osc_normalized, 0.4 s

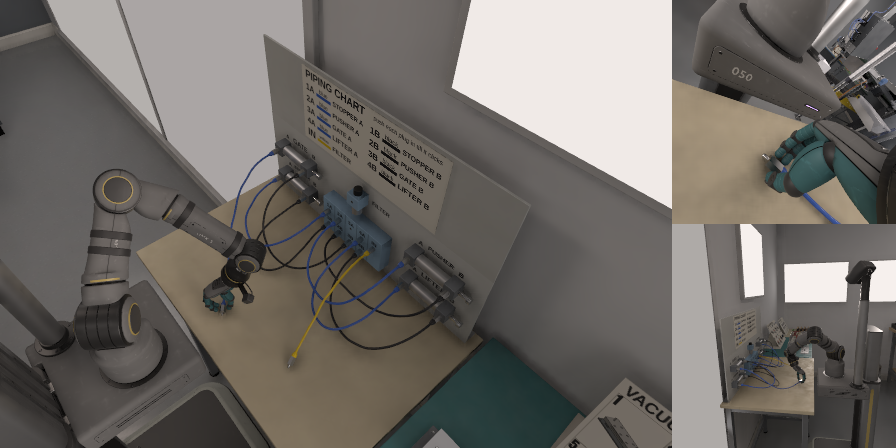R 290 19 13, 1 -5 -100, -78 62 -4, 20, tips 13 23 104, 18 56 105, 4 55 105. Base. Camera 108 -642 1058, 43 50 -75, 76 -65 1

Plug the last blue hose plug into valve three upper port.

[0.000, 0.000, 0.000, 0.000, 0.000, 0.000, 0.68, -0.001, 0.019, 0.000, 0.000, -0.033, -0.001, 0.000, -0.030, -0.004, 0.000, 0.000, 0.000]
